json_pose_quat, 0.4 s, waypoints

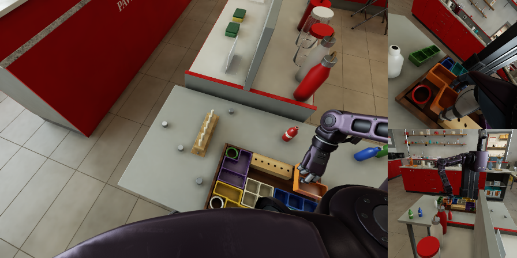R 223 -418 93, 1 -2 -100, -87 49 -2, 45, tips 12 11 107, 22 68 106, 2 68 106, -8 34 56, -18 33 50. Base. Camera 115 -14 700, 48 -7 -88, -15 -99 0
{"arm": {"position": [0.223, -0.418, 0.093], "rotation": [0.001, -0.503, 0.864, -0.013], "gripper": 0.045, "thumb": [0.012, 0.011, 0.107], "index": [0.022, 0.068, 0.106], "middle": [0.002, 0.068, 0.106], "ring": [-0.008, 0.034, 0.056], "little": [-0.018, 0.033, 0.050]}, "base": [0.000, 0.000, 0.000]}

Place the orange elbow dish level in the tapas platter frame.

{"arm": {"position": [0.221, -0.417, 0.082], "rotation": [-0.036, -0.488, 0.872, -0.022], "gripper": 0.030, "thumb": [0.014, 0.044, 0.101], "index": [0.020, 0.053, 0.104], "middle": [0.002, 0.052, 0.101], "little": [-0.018, 0.032, 0.050]}}
